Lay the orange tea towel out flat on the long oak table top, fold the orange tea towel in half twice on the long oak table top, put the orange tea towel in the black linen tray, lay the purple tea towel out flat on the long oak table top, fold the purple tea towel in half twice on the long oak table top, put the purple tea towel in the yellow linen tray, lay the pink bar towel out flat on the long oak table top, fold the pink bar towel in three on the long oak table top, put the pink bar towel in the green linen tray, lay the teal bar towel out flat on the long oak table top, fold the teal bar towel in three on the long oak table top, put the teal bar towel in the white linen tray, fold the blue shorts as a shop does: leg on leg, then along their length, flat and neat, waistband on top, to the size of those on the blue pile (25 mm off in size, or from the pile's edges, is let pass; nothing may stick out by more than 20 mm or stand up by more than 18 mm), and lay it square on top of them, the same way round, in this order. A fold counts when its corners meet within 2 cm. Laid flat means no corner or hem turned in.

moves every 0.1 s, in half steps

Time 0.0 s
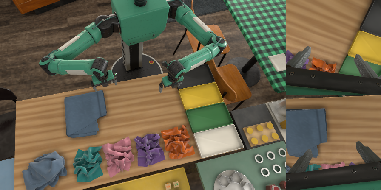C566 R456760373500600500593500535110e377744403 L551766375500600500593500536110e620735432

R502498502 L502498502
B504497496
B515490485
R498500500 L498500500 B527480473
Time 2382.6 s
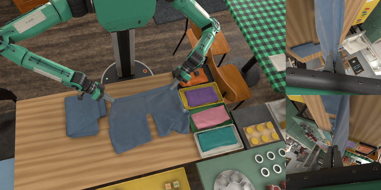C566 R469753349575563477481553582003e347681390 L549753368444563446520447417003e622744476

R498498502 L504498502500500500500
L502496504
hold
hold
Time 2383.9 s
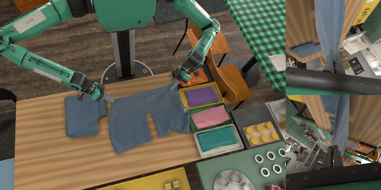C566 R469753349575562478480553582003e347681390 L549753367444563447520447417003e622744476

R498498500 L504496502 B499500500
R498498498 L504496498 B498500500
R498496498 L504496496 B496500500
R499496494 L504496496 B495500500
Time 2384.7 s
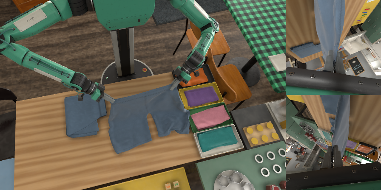C566 R469753349575563478480553583003e349680391 L549753367444563447519447417003e620745477

R502496482 L508494485 B489500500
R502496480 L508494483 B489500500
R502496478 L508496481 B488500500
R504496476 L508496479 B487500500
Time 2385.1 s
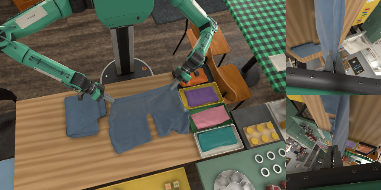C566 R469753349575562478480553583003e350679394 L549753367444563447519447417003e618745478

R505496474 L510496477 B486500500
R505496474e518494484 L510496477 B485500500
R505496474 L511494475 B484500500
R505496472 L511494473 B484500500
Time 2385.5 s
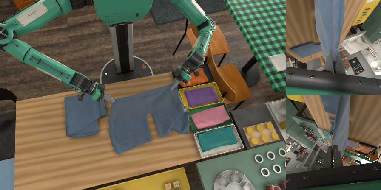C566 R469753349575562478480553582003e352678397 L550753367444563447519447417003e615745479

R503498470 L509496473 B484500500
R505498468 L509496471 B483500500
R505498468 L511496471 B483500500
R505496470 L513494471 B483500500
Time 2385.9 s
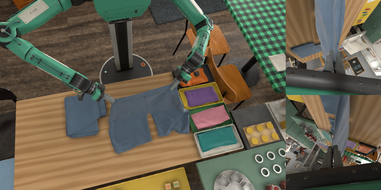C566 R469753349575563478480553583003e352682401 L550753368444563447519448417003e612745481

R505496470 L511494471 B483500500
R505498468 L511496471 B482500500
R505496468 L511494471 B483500500
R505496470e517506486 L511494473 B483500500
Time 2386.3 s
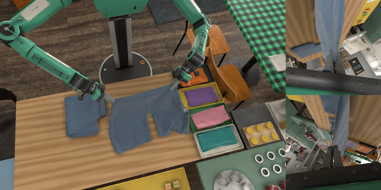C566 R469753349575563478480553583003e354685406 L550753368444563447519447417003e608744483

R505496470 L511494473 B484500500
R505496470 L511496473 B484500501
R505494472 L511492473 B484500501
R505498474 L511496475 B484500500
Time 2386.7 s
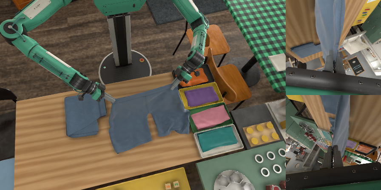C566 R470753349575563478480553583003e355687410 L550753368444563447520447417003e605745484

R505496474 L510494479 B486500499
R502498476 L510496479 B487500500
R502496476 L510496479 B487500500
R504498478500500502500 L508496481 B488500500
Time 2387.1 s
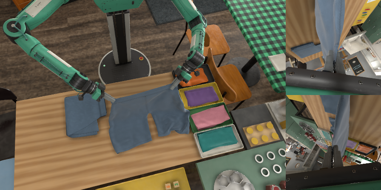C566 R470753349575562478480553583003e357689414 L550753368444563447520447417003e602744485

R502496482e517502490 L508494485 B489500500
R502496484e515500491 L508494485 B490500500
R501496486e515504491 L507494487 B491500500
R499498488e513506493 L507496489 B492500500
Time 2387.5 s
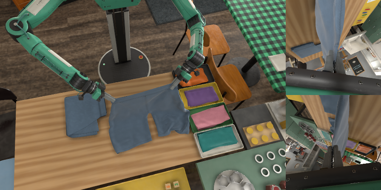C566 R470753350575563478480553583003e359690417 L550753369444563447520447417003e599743486

R499496488 L505496490 B493500500
R499496492 L505496494500498500500 B495500500
R499498494 L504494496 B496500500
L504494498
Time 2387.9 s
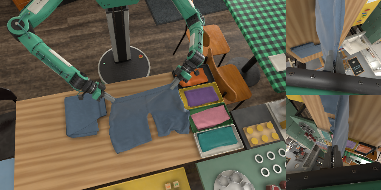C566 R470753350575563478480553583003e360691418 L550753369444563446520448417003e597742487

R498496500 B499500500
hold
hold
hold
R500496504 L500498504
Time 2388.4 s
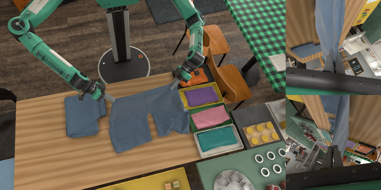C566 R470753349575563478480553583003e360691419 L550753368444563446520448417003e597742487

R500496504500500500500
hold
hold
hold
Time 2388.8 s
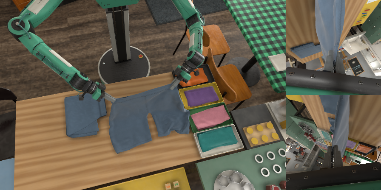C566 R470753350575563479480552583003e360691419 L550754368444563446520448417003e597742487

hold
hold
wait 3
R498500504 L499496506
R496510518496500500500 L496506518496500500500
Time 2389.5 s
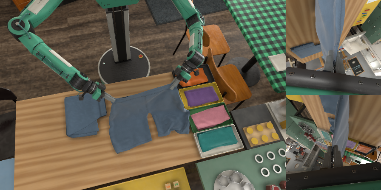C566 R470754350575563478480553583003e360691419 L550754369444563446520447417003e597742487

R493522531494500499500 L493518531494500499500
R488526539492500499500 L492526539492500499500
R486526541492500497500 L490526539492500499500
R488526539492500497500 L490528539492502499500
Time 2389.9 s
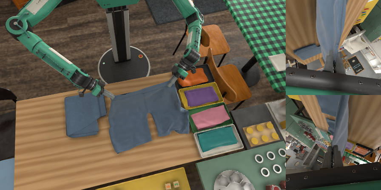C566 R468760358576561475480557580003e355693422 L547760376445561443520443420003e599746495

R487528535492502499500e487502509 L492528539494502497500
R489528535492502499500e491498505 L494526538494500497500
R488528537492500499500e489500507 L494526538492500499500
R486528537494500499500e493502505 L494526538492500499500
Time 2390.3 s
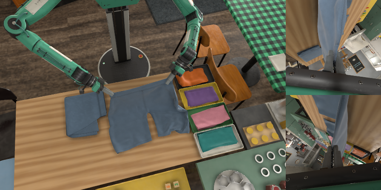C566 R466766365576558472481562577003e352693424 L546766384445559440518439423003e600750504

R488528537494500499500 L492526539492500499500
R488528537492502499500 L492524539492500499500
R488528537492502499500 L492526539492500499500
R488528539492500499500 L494528540492500497500
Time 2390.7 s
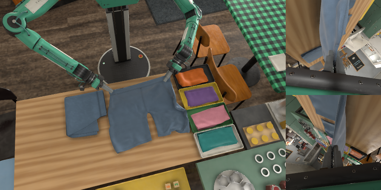C566 R463773373577556469482565574003e353687423 L544772392446556437518435426003e600753514

R486530541492500499500e519476486 L496528542492500497500
R484530539492500499500e509500495 L494528542494502499500
R482530536494502499500e498512502 L492526539494502499500
R482530536494502499500e493522505 L492526537492500497500
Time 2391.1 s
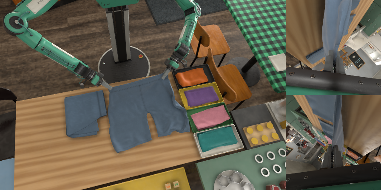C566 R461779381578553466483569570003e355685421 L542779399446554435517431429003e600754523

R484530537492502499500e489530509 L494526538492500497500
R487532533490502499500e487538513 L496528538492500499500
R489534531490502499500e486546515 L496530536490500499500
R489536531490502499500e484550519 L494532536488500497500
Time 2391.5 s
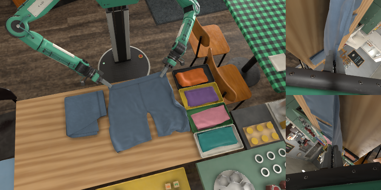C566 R460786388578550463485574566003e352693424 L540786407447551432516427434003e600756531

R487538531490500499500e484554523 L495534534488500497500
R489534531488500499500e484552524 L495532534490500497500
R489536531488502499500e486552525 L493536533490500499500
R487536533488502499500 L495534534490500499500
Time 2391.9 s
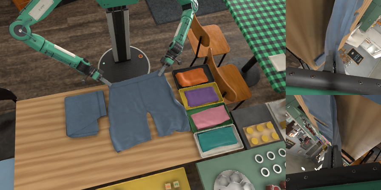C566 R458794395579546459485579560003e348704429 L538793413448546428514422439003e598757539

R487534533488502499500 L496534536490500497500
R489534533490502497500 L494534536490500497500
R489534531490500497500 L495534534488500497500
R489536531490500499500 L493534533488500497500
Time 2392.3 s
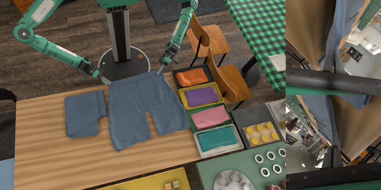C566 R456801401580541456487583554003e348711432 L537801420449542425512417446003e598756545

R489536531490502499500e500540516 L492534535490500499500
R489534527490502499500e496544524 L493534533490500499500
R489534525490502499500 L495532530490500497500e514486499
R492534523490500499500 L497532526490500497500e469520529
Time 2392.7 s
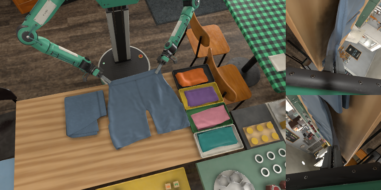C566 R455809407580537453488587549003e348719435 L535808426450537422511413451003e601754547

R492534521490500497500 L497534528492500497500e426550559
R490534523490502497500 L495530528490500499500e407558565
R489532527490502499500 L497530526490500497500e408550557
R491534525490502499500 L498530524490500497500e409542547
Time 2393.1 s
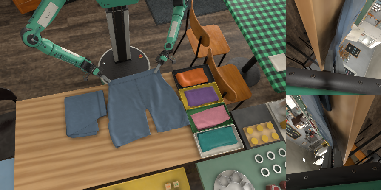C566 R454816412581532451490590543003e350725437 L534815431450533420510410457003e584764559

R494532522490502499500 L498532524490500497500
R495522514 L498522518
hold
R496500502498500500500
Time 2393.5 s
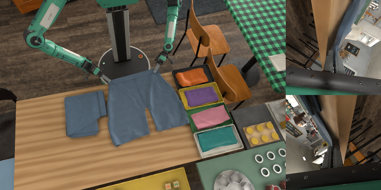C566 R453820415581530450491591540003e352730438 L534819433450531419509409460003e573768564

hold
hold
L502498504498500500515
L504498504498500500513
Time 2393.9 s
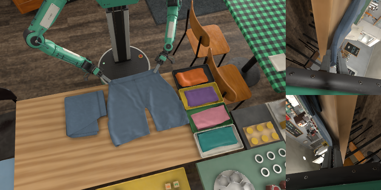C566 R453820414581530450491592539003e352730438 L534819434451530419509409461018e572769564

hold
L500498500
hold
hold
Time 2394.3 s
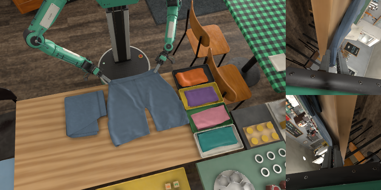C566 R453820414581530450491592539003e352730439 L534819433450530419509408461016e572769564

hold
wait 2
L505496513e493500511
L510494521e488498523
L513492527e487496525
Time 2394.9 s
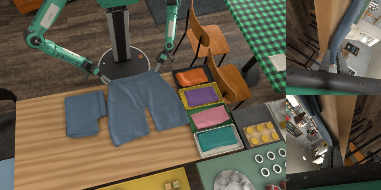C566 R453820414581530450491592539003e352730439 L535819436450530419509409461016e571768567

L514492525e487494525
L516492526e492494523
L516494524
L514492523
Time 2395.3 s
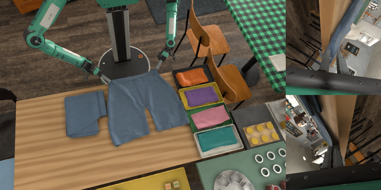C566 R453820414581530450491592539003e352730439 L539817441450530419509409461016e569767572

L512492523e490494519
L509496515e487498513
hold
hold
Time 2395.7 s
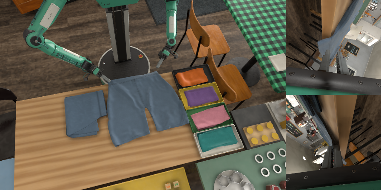C566 R453820414581530450491592539003e352730439 L540817444450530419509408461016e568766575

hold
L500498502
hold
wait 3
L508484501507502489534
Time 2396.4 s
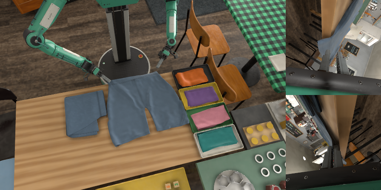C566 R453820414581530450491592539003e352730439 L540817444450530419509408461016e568766575

L514468501514504477500
L518460504515504473500
L516460506510504477500e571458489
R500498502 L514456503510504477500e501494508
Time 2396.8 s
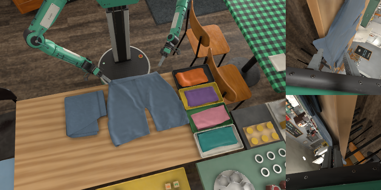C566 R453820414581530450491592539003e352730439 L544809444455546423492412452050e590755572

L512458505515504473500e473514513
R498498502 L516460504515502471500
L518460500515502471500
L514452483518496480500
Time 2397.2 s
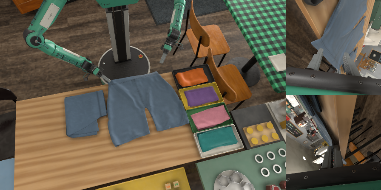C566 R453820414581530450491592539003e352730439 L546801444464562430474422444050e585757573

L506440464521484490500
L497434453523478494500e460556422
L491430451523476494500e462556400
L491430453523476494500e473546383
